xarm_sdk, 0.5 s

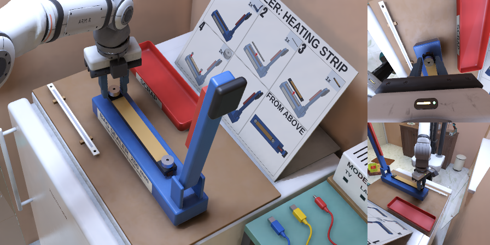R 615 193 101, -1 0 -100, 96 -30 -1, 33. Base. Camera 73 -575 1077, 46 46 -76, 75 -66 6
arm.set_servo_cartesian([614.8, 192.8, 100.8, -179.7, 0.0, 72.8])
arm.set_gripper_position(256)
base.move(0.0, 0.0, 0.0)

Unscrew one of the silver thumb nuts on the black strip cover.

arm.set_servo_cartesian([615.1, 192.9, 100.0, -179.7, 0.0, 72.2])
arm.set_gripper_position(1)
base.move(-0.2, 0.0, 0.0)
